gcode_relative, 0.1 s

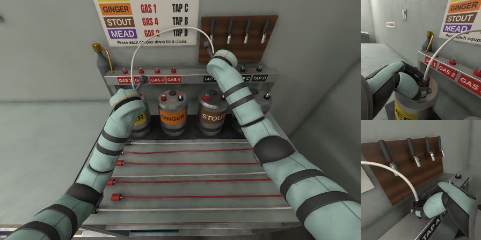R 813 -156 280, 76 41 -50, 48 -88 2, 15, tips 15 25 104, 16 52 105, 3 53 105. L 669 166 224, 78 -25 -57, -34 -94 -5, 16, tips 16 -24 104, 20 -52 105, 3 -53 104. Base. Head 0 32. Camera 215 -20 533, 70 1 -71, 0 -100 -1

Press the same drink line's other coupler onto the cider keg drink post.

T1 G91 G1 X-0.5 Y0.1 Z0.0 A0.0 B0.0 C0.0 S17.9
T1 M100 (thumb) 0.2 -2.0 0.3
T1 M100 (index) 0.3 2.1 0.3
T1 M100 (middle) 0.7 1.1 0.3
T2 G91 G1 X0.0 Y0.0 Z0.0 A0.0 B0.0 C0.0 S18.4
T2 M100 (thumb) -0.1 1.3 0.2
T2 M100 (index) -0.5 -2.1 0.2
T2 M100 (middle) -0.2 -1.6 0.2
